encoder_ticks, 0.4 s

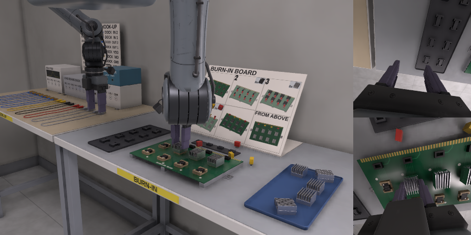R joints -1 1 -46 94 15 -93 32, 320 16 48, 0 0 -100, 0 -100 0, 33. L joints 76 80 -122 126 -51 -27 -53, 240 371 123, 0 0 -100, 0 -100 0, 60. Torso joints 629. Base. Camera -408 -631 403, 71 65 -26, 68 -74 1
2041,2062,1521,3116,2214,993,2410,33,2911,2959,655,3480,1471,1741,1442,60,629,0,0,2048

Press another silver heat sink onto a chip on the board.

2039,2061,1523,3105,2213,1006,2409,0,2911,2959,655,3480,1470,1741,1442,60,629,0,0,2048
